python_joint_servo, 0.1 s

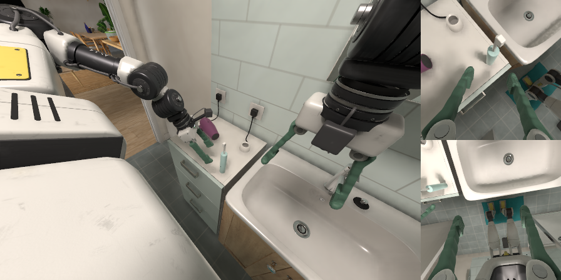R joints 156 -2 -90 97 -84 35 -168, 432 41 324, 0 0 -100, 0 -100 0, 124. L joints 0 109 19 137 -40 -2 97, 462 338 141, 33 -37 -87, -75 -67 0, 75. Torso joints 405. Camera 192 58 579, 51 51 -69, 70 -71 0
right.servo_j([2.725, -0.037, -1.566, 1.701, -1.460, 0.606, -2.939])
right.gripper.move(0.124)
left.servo_j([0.000, 1.895, 0.330, 2.392, -0.699, -0.041, 1.689])
left.gripper.move(0.075)
torso.move(0.405)

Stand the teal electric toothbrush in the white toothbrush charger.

left.servo_j([0.004, 1.885, 0.326, 2.392, -0.700, -0.044, 1.685])
